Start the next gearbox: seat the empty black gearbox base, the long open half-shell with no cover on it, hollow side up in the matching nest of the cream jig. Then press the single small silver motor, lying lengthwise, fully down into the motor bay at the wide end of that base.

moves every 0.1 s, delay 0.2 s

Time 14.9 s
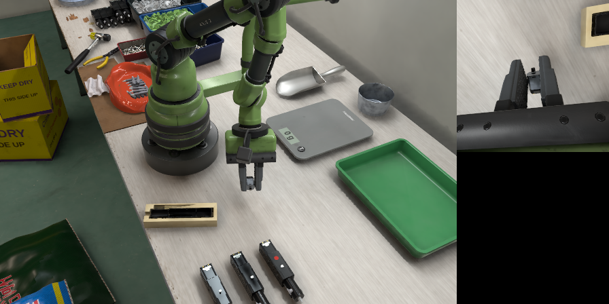C542 R504658398496592462401500511018

R466500489500552500500
R468500489500552501500
R470500489500551501500
R471500489500551500500
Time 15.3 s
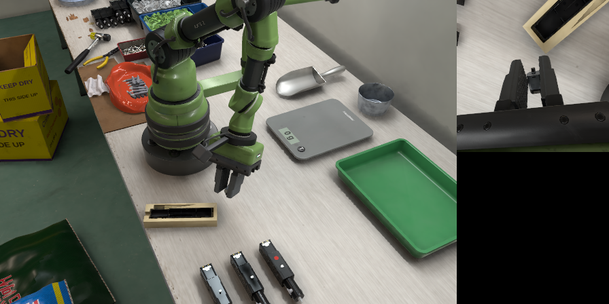C542 R492658395476593471423500564018

R474501489500549500500
R476503490500545500500
R481505492500537500500
R486506494500527500500
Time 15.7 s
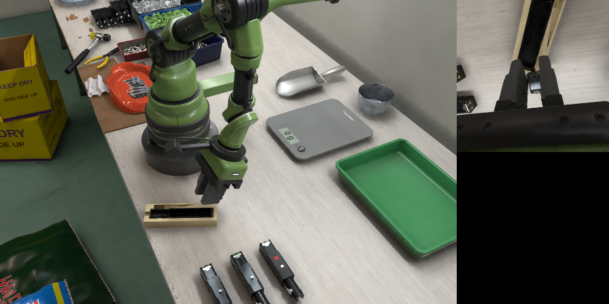C542 R483659391464592488468500595018

R492506496500517500500
R496505498
R498504499
hold
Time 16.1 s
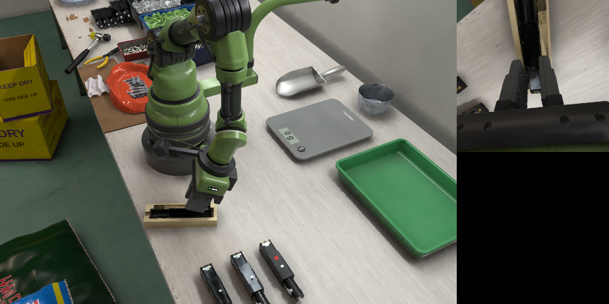C542 R478661390462592499497500600018

R500501500
hold
hold
hold
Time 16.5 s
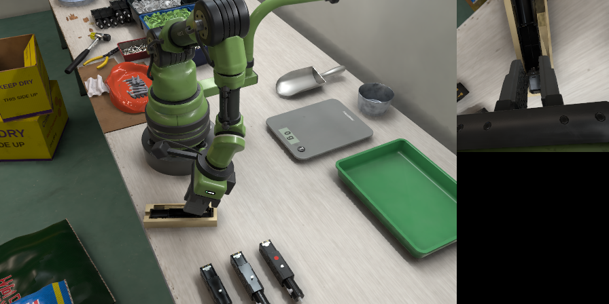C542 R478661390462592500499500600018

R500501500
R501502500500501500500
R501503500
R501503500
R500504500
R500505500
